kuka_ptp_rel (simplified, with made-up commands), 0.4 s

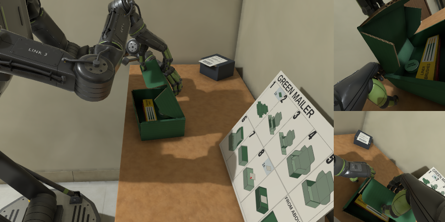R joints 70 10 -67 97 38 -98 66, 504 36 996, -4 -1 -100, 100 9 -4, 46, tips 15 17 124, 21 77 125, 4 77 125, -12 77 122, -27 79 109. L joints 22 21 -18 90 50 -52 -27, 567 138 840, 26 -22 -94, -73 59 -34, 57, tips 15 -11 124, 21 -83 125, 4 -83 125, -13 -83 122, -27 -86 109. Torso joints 443. Base. Camera 440 -937 1422, 10 85 -52, 99 -10 2

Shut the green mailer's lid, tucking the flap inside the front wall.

R: PTP_REL {A1 -3.43, A2 2.66, A3 -5.09, A4 8.98, A5 -11.09, A6 1.33, A7 6.16}
R: GRIP(38.9)
R: SET_thumb({thumb_x 1.3, thumb_y 7.4, thumb_z -0.9})
R: SET_index({index_x 0.0, index_y -3.8, index_z 0.0})
R: SET_middle({middle_x -0.2, middle_y -0.6, middle_z 0.2})
R: SET_ring({ring_x 0.0, ring_y -5.0, ring_z 0.0})
R: SET_little({little_x -0.4, little_y -4.6, little_z 0.2})
L: PTP_REL {A1 -0.35, A2 0.06, A3 0.01, A4 0.54, A5 -0.22, A6 -0.08, A7 0.32}
L: GRIP(56.7)
